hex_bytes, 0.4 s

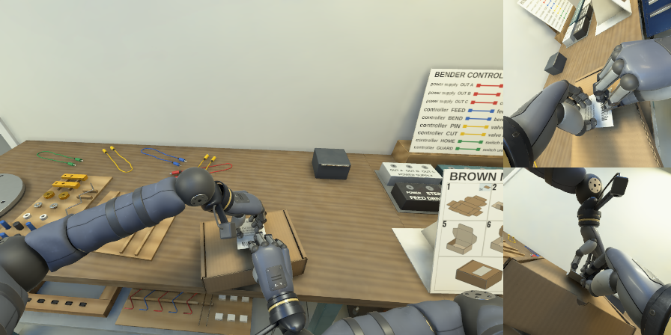R 4 477 316, -24 52 82, -13 -85 51, 0, tips 14 41 124, 19 51 126, 4 51 124, -12 46 119, -28 48 109. L -8 482 365, -1 100 5, -87 2 -49, 29, tips 15 -25 125, 21 -69 125, 4 -69 125, -12 -70 122, -27 -72 109. Base. Camera 1457, 0 61 79, 100 0 0

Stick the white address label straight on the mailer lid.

7F57CC7F381B8327EAFFF8008008008008008008008008007FF8128068008008008037F3801800800800B11800800800800800800800800800800800800800800800800800800
